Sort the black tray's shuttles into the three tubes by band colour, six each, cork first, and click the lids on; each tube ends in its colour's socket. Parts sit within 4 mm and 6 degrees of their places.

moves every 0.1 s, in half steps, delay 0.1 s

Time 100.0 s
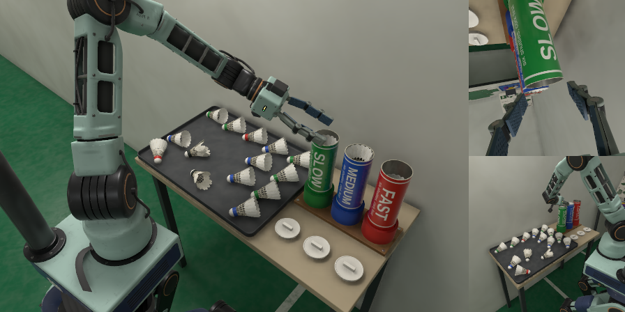C540 R549642439583543466538500593076e435553428

R496478506
R491472513
R482472529502500502500
R470476542502500504500
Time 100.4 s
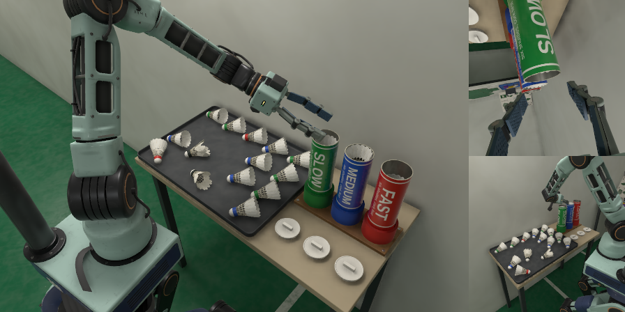C540 R547637441583544466538500593076e434551425

R459482555503502506500
R455488562505502508463
R448494574507502513500
R441500579511502517500
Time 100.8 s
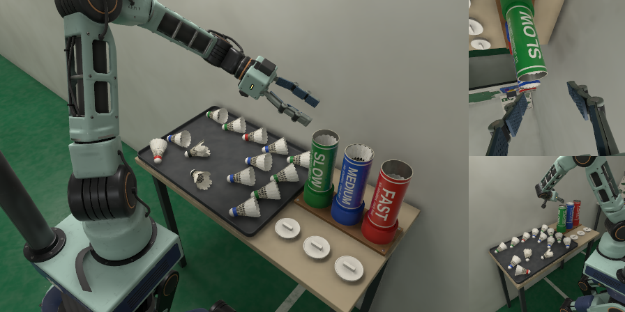C540 R538633454580549467539499592072e432550424

R439504583512502519500
R439506583512504521500
R441510579514504523500
R443514580516504523500
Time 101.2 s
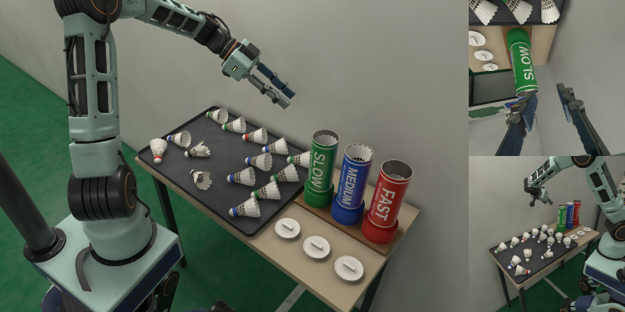C540 R525634472571564470541497591039e432552426

R443516580516504525500
R441520581516502527500
R443520582518502528500
R441520581518504528500
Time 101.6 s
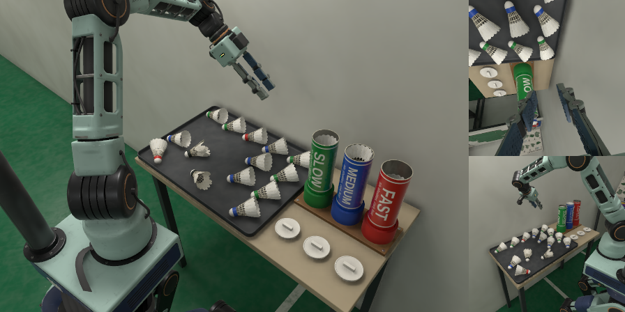C540 R512638489557579477544495590039e435555431

R441522581518504528500
R441524581520504530500
R441526581520504530500
R443526580518504528500
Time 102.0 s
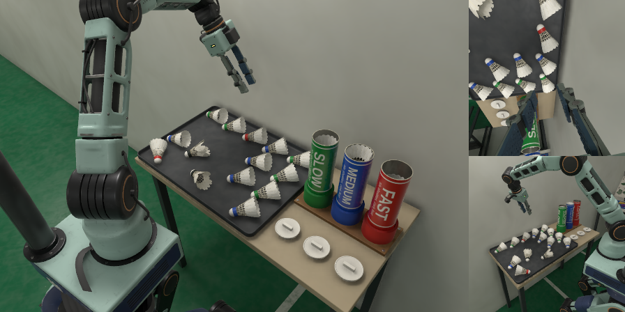C540 R499643507538592487549493587039e439561438

R443528582518504528500
R445532578518504528500
R443538580518504528500
R445540578518504526500
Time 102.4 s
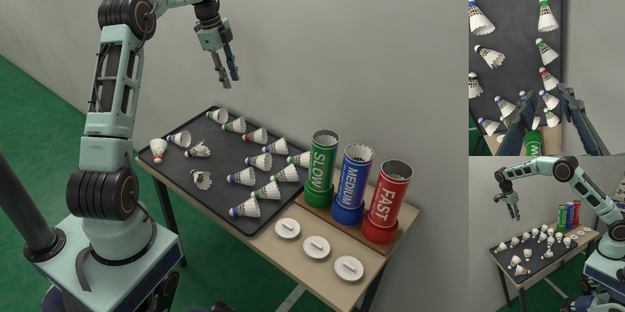C540 R486649524518598497553493585039e444570445

R448542574516502521500
R448546572514502521500
R450556572514504519500
R456564569513504517500
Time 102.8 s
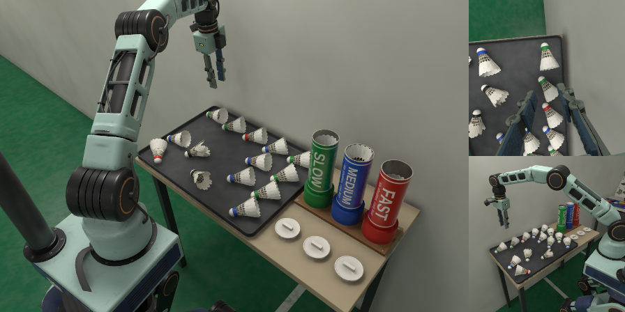C540 R474658540501600507556493583039e447581452

R461570557511502515500
R468578549511502513500
R479580534507502509500
R486578519
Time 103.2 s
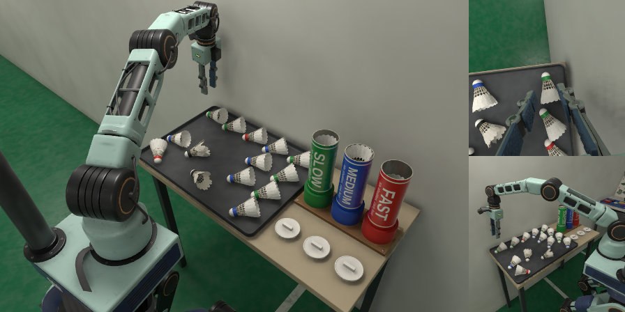C540 R466674552491599514558493581039e449594458

R493568509
R498558502502500500500
R500550500
R500544500
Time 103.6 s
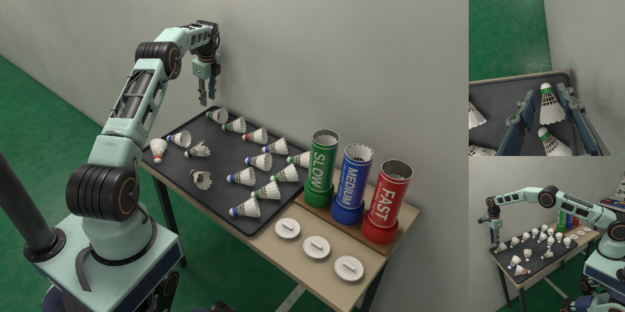C540 R464688553490598515558494581039e449600460

R500540500
R500540500
R500538500
R500534500
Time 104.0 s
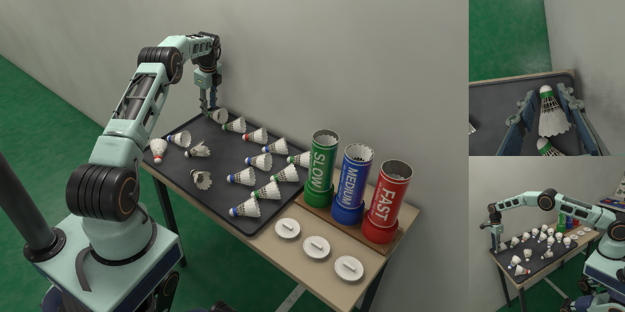C540 R464697553490598515558494581039e449604461

R502524500
R502516498
R500508500
hold
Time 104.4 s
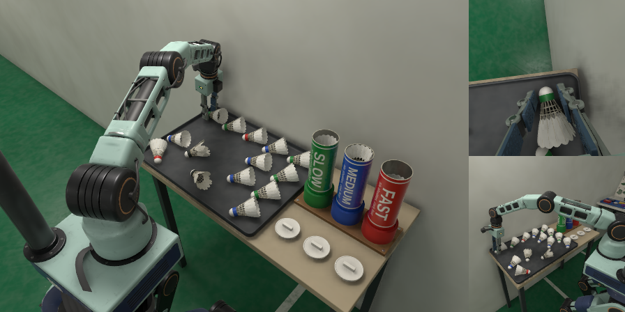C540 R464702553490598515558493581039e450606462

hold
R500498500500500500482
hold
R500500500
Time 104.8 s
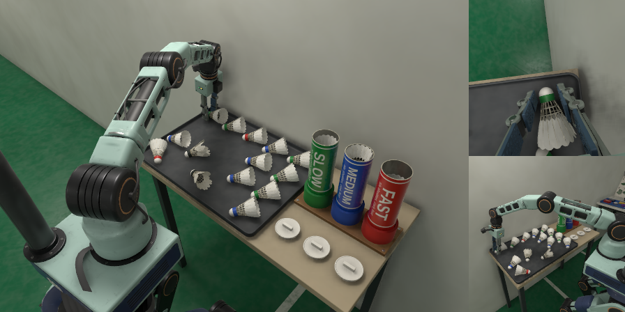C540 R464702553490598515558493581035e450606462

hold
hold
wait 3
R500494500
R500488500
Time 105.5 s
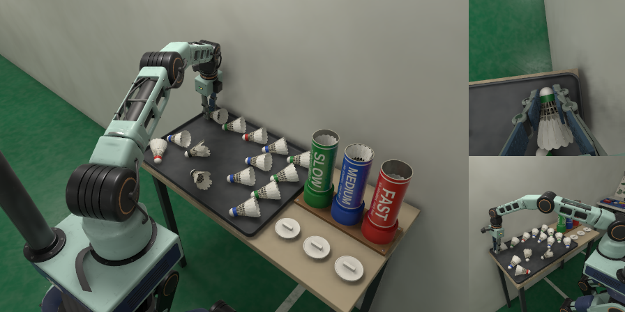C540 R464702553490598515558493581025e450606462

R500474500
R500464498
R500450498
R500438498
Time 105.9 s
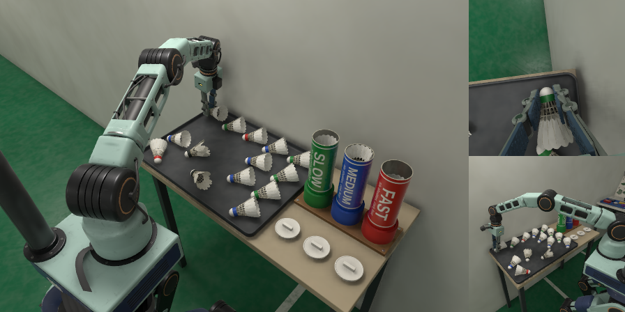C540 R464695553490598516558493581025e449601460

R502424494498500498500
R507414489496500496500
R516408479495498492500
R525406470491498487500
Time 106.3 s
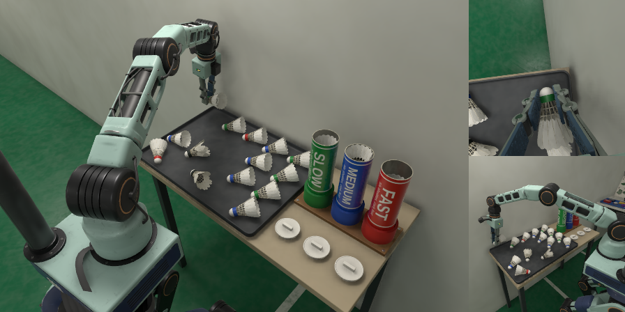C540 R465679551492599514558493581025e448592457

R534410457489498485500
R539418447487498483500
R543426437486496479500
R546434432484496477500
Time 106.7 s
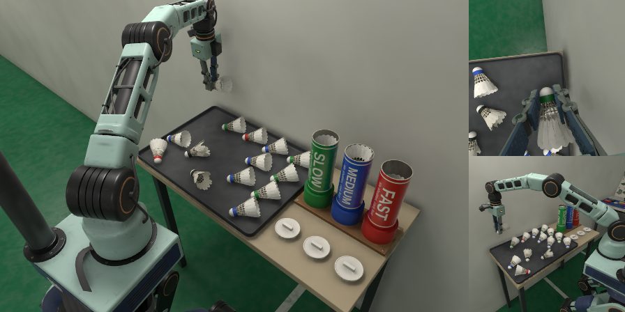C540 R473660542504600507555492583025e445580452

R552442428484498475500
R557448424482498474500
R557454422482496474500
R559460421480496472500
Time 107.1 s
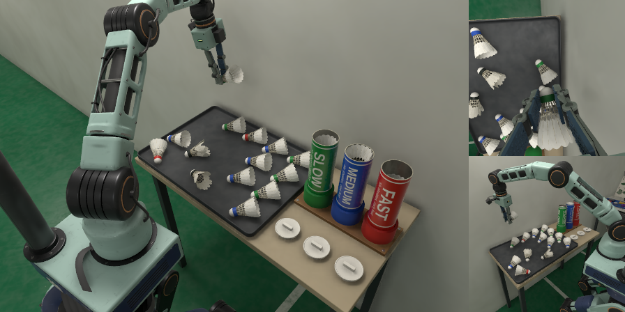C540 R484647526522598496552492585025e440569445

R559464421480496470500
R561468419481496468500
R561470417481496468500
R561472417480498470500
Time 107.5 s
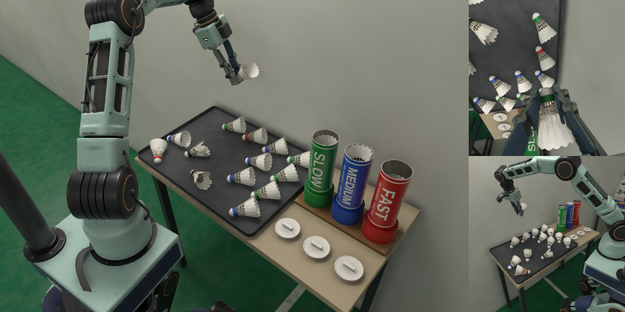C540 R497640508543589485547492588025e434561438

R561476417480498470500
R561478415480496470500
R564480413480496470500
R563482415482496472500e492480473
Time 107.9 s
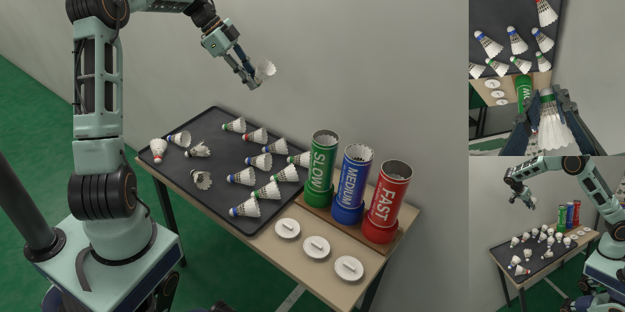C540 R511634490561575475543494590025e430555431

R563486417482496474500
R565488415484498475500
R565492415486498475500
R563494417486498477500
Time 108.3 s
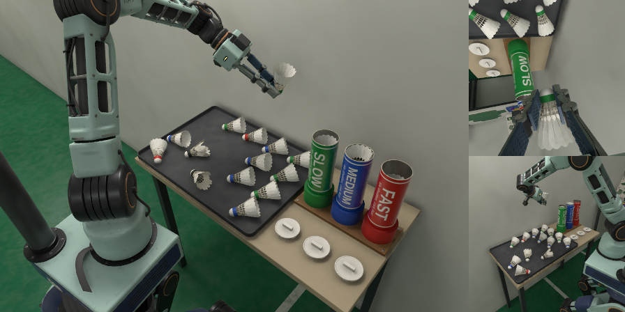C540 R525631472575559469541497591025e429552427

R564500413488498479500
R561504417489498483500
R557510420491498487500
R552516428493498489500
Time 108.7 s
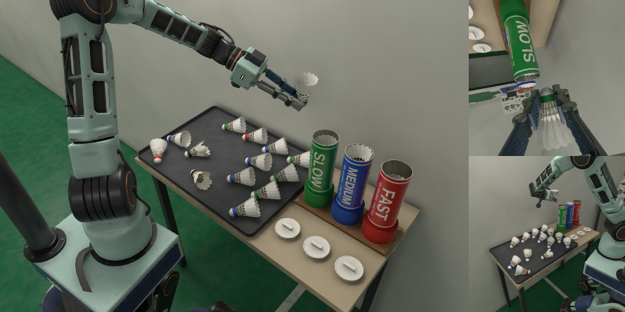C540 R538631453583545466539499592025e430551426

R543522439
R534526453498500498500
R523530468
R514534481
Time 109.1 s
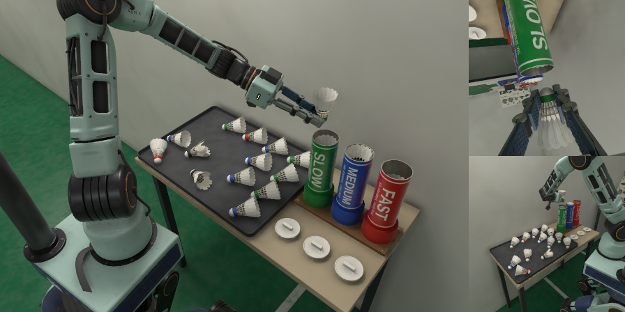C540 R547636441585540465538500592025e432553428

R505526490
R502516498
R500508498
R500504500500500500540
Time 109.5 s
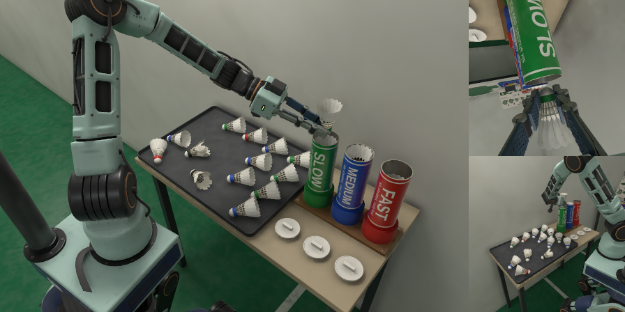C540 R549641440585540465538500593025e432555431

R498500500500500500540
R500500500500500500540
R500500500500500500540
R500500500500500500532
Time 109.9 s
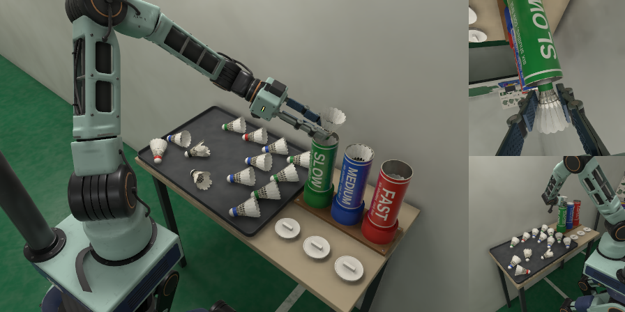C540 R549641440585540465538500593050e432555431

hold
hold
hold
hold
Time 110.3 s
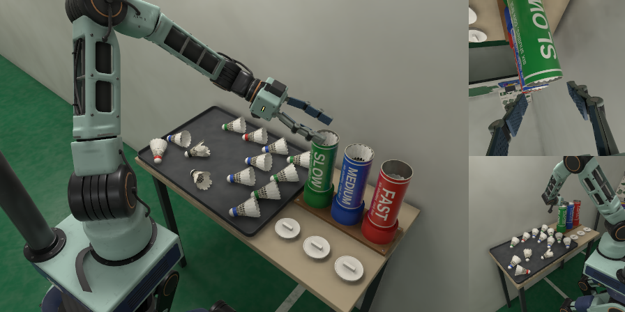C540 R548641440585540465538500593076e432555431

hold
R500494500
R500488502
R496478506
R491472513
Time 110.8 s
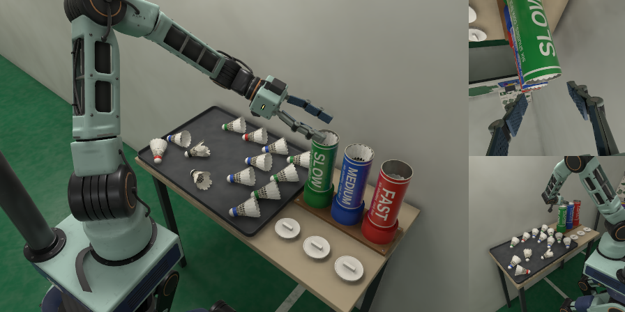C540 R548639440585540465538500593076e432554429

R482470527502500502500
R470474542503498506500
R459482557503498510500
R452488568505498514463
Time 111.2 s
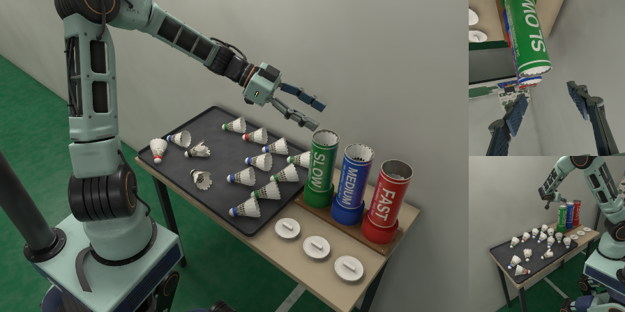C540 R542633448583545467537500593076e430551425

R445498578506498521500
R441504583508496527500
R439510583510494529500
R441514581511494531500
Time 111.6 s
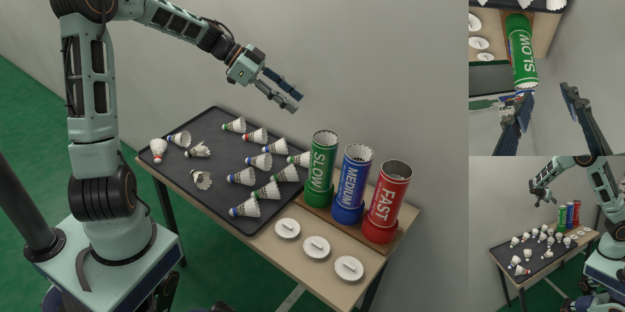C540 R529634466575561472534501594039e431550423

R441516579513494533500
R443520578513494535500
R448522572511494535500
R448524572511494535500
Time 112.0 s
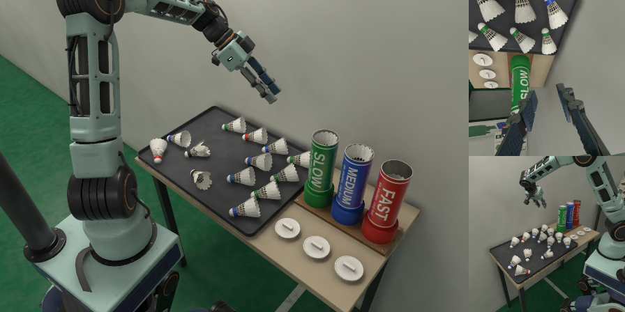C540 R517638483558580481530501596039e435551425

R450524570513496533500
R450526572513494533500
R450530570513494535500
R450534570513494535500
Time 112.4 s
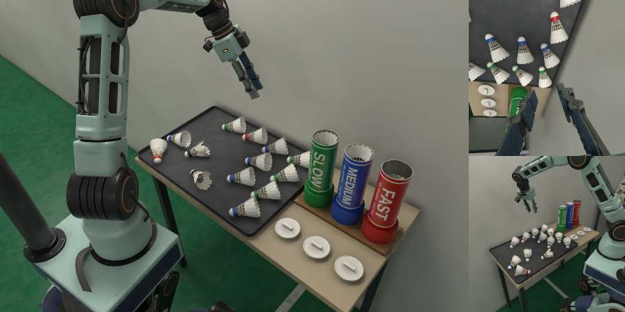C540 R505643498536593491526500597039e440555429

R450538568513494533500
R448542568513494533500
R448548570513496535500
R448556570513496533500
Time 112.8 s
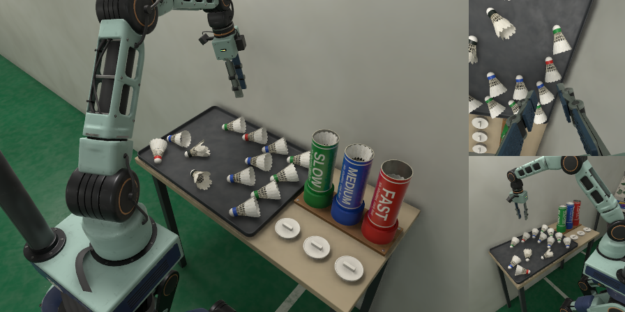C540 R494652513512599500522497597039e448562436

R452562564512494529500
R453570560510494529500
R461578553510496525500
R470584544508498521500
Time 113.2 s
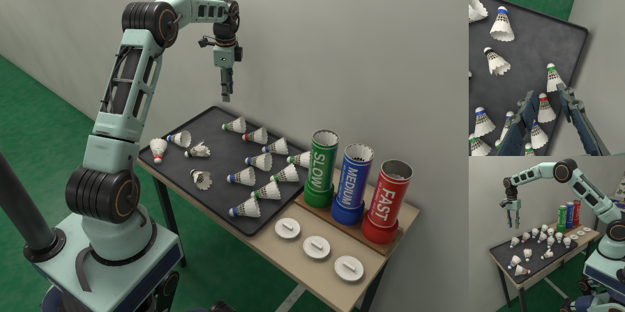C540 R484666526491599507519495598039e455573444

R479584530507500513500
R489582517503500506500
R493574507
R500562502502500500500
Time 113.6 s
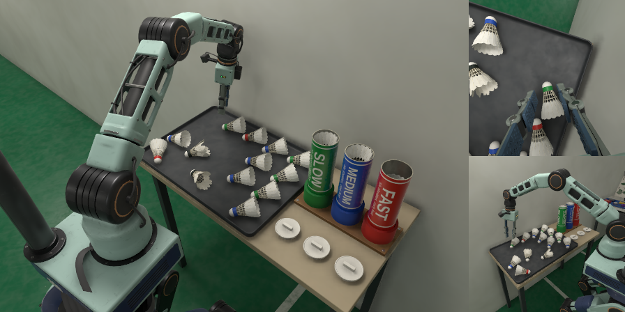C540 R480683531485598509519494598039e459582449

R502554500
R502546500
R500542500
R500540500
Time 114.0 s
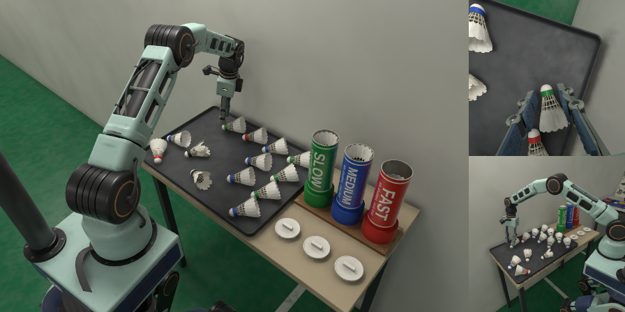C540 R481694531485598510519493598039e460587451

R502538500
R500534500
R500526500
R500516500
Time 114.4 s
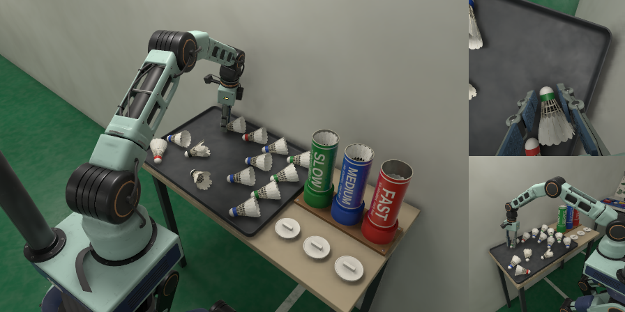C540 R481701531485598510519493598039e461591453

hold
R500502500
R500500500500500500482
hold
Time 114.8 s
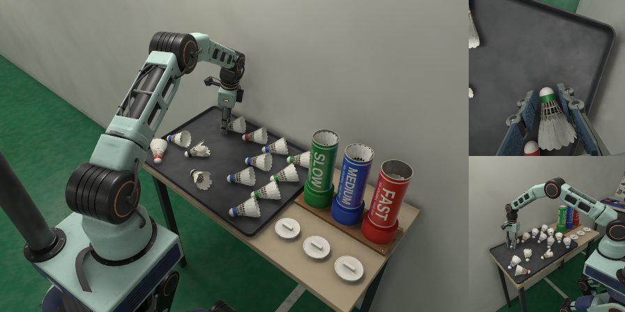C540 R481702531485598510519493598037e461591453

hold
hold
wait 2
R500496500
R500488500
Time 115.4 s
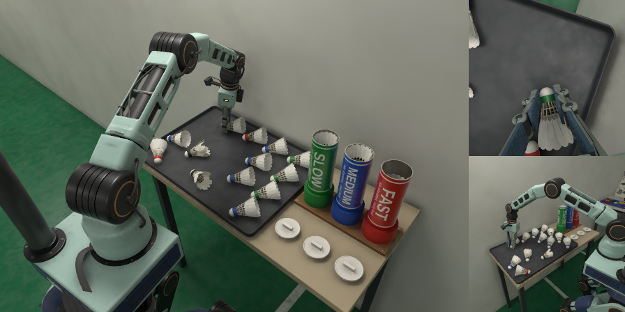C540 R481702531485598510519493598025e461591453

R500476500
R498466500
R498454500
R498442500
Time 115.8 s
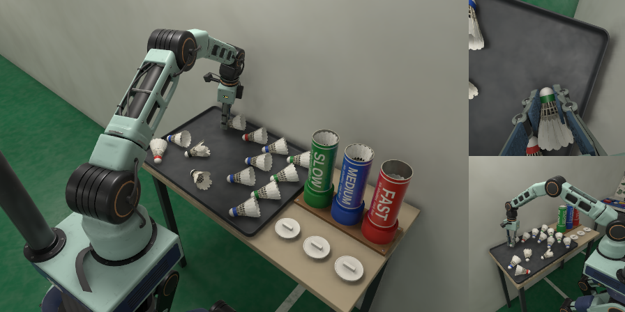C540 R481696531485598510519493598025e460587451

R502432496
R507422493498500496500
R511412485495502490500
R516406479493502485500
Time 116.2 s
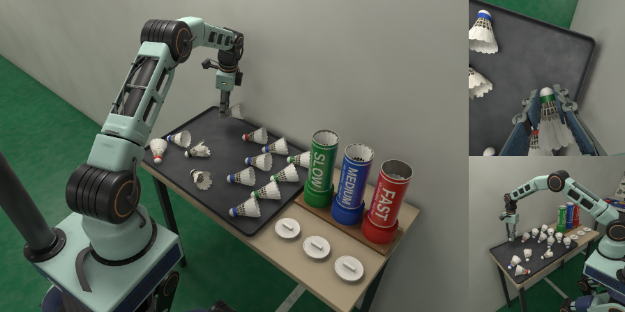C540 R482680530487599510519493598025e457578447

R523410470492504481500
R529414460490504477500
R536422451490504473500
R541430443488504471500
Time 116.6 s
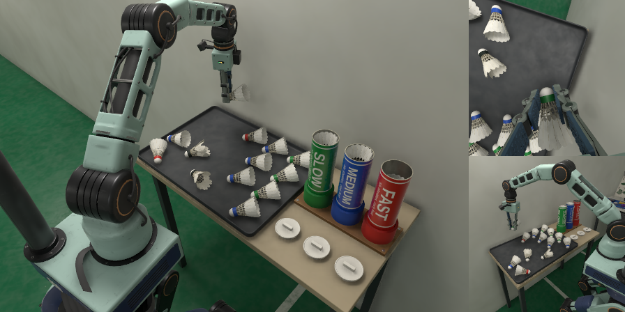C540 R487661523502600504521495598025e449567441

R545434438487506469500
R548440436487506467500
R550450434487506467500
R552456430487506467500
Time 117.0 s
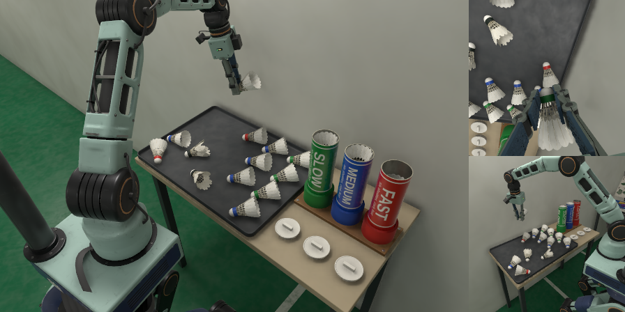C540 R497647509525597496524498597025e441558434

R554462430487506465500
R552466432487506467500
R554468430487506467500
R554470430487506467500e480482478
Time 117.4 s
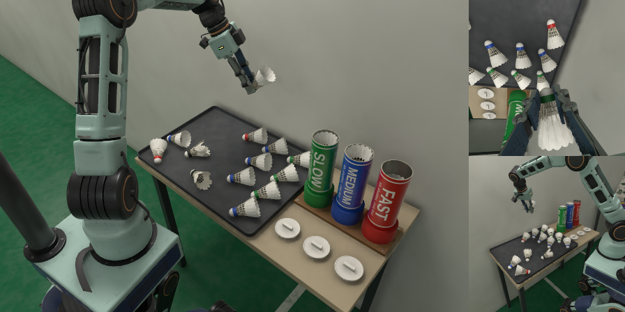C540 R508639494547587486528500596025e435553428

R554476428487506467500
R555478424487506467500
R559480421487506465500
R559482423489504467500
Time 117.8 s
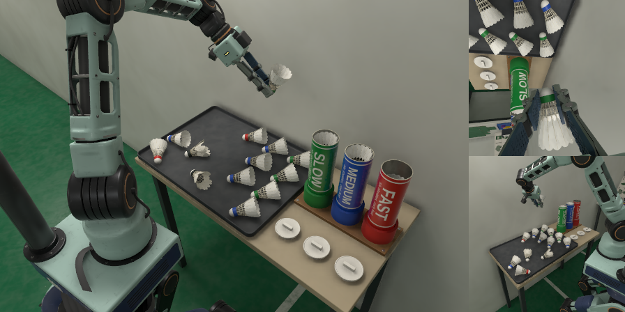C540 R520633478566571477532501595025e431550424

R559488421489504469500
R559492417488506471500
R559498417490506473500
R557504418492504477500
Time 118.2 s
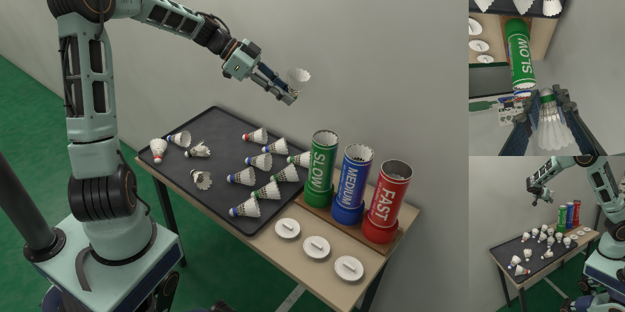C540 R533631461579553469536501593025e429550424

R553512424494502481500
R550518432495502486500
R543526443497502492500
R532530457
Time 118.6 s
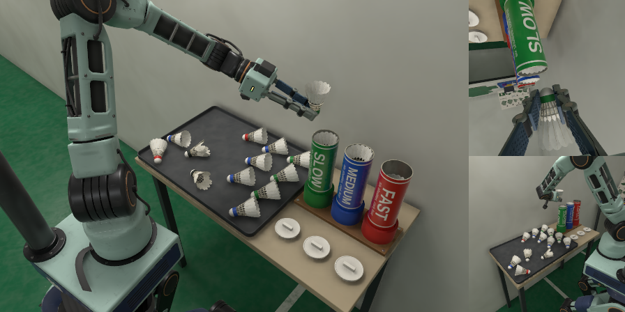C540 R545634445585541466537500593025e430553428

R520532474
R511532483500500500500
R507524493
R502514498
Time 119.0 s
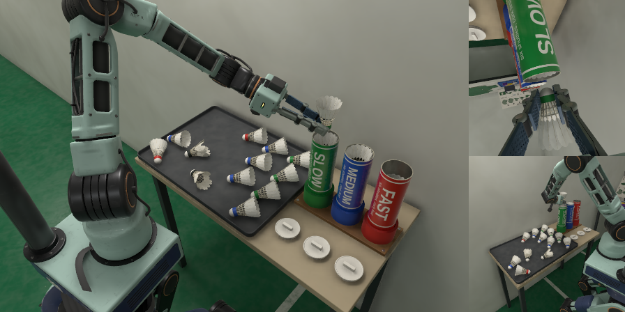C540 R549641440585540465538500593025e431556432

hold
R498502500500500500540
R498500500500500500540
R500500500500500500540
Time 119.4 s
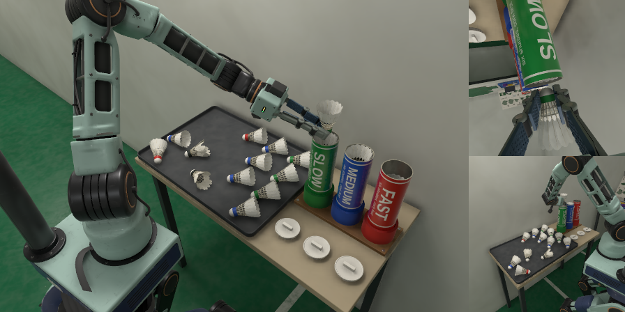C540 R549642440585540465538500593029e431556433

R500500500500500500540
R500500500500500500530
hold
hold
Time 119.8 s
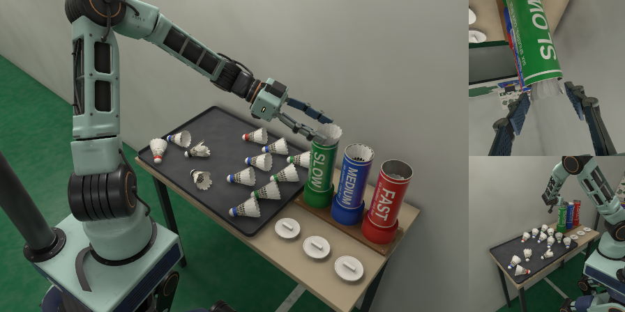C540 R549642440585540465538500593076e431556433

hold
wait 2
R500496502
R500488502
R496478506
